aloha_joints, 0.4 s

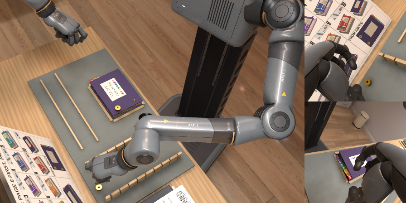R joints 10 99 -35 97 -46 76 64, 379 -366 175, 0 0 -100, -31 95 0, 18, tips 17 22 108, 26 70 109, 6 44 75, -13 40 66. L joints 47 38 -55 89 54 -51 10, 642 48 103, 1 -1 -100, -72 70 -2, 17, tips 17 -23 107, 26 -70 109, 6 -43 75, -13 -40 67. Torso joints 730. Camera 903 357 1091, -47 -31 -83, -63 77 6
[0.818, 0.670, -0.964, 1.562, 0.938, -0.888, 0.177, 0.18, 0.017, -0.023, 0.107, 0.026, -0.070, 0.109, 0.006, -0.043, 0.075, -0.013, -0.040, 0.067, 0.168, 1.723, -0.615, 1.701, -0.810, 1.329, 1.114, 0.19, 0.017, 0.022, 0.108, 0.026, 0.070, 0.109, 0.006, 0.044, 0.075, -0.013, 0.040, 0.066, 0.730]

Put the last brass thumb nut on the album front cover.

[0.858, 0.553, -0.997, 1.341, 0.965, -0.805, 0.088, 0.18, 0.017, -0.023, 0.107, 0.026, -0.070, 0.109, 0.006, -0.043, 0.075, -0.013, -0.040, 0.066, 0.167, 1.724, -0.615, 1.702, -0.809, 1.329, 1.114, 0.19, 0.017, 0.022, 0.108, 0.026, 0.070, 0.109, 0.006, 0.044, 0.075, -0.013, 0.040, 0.066, 0.730]
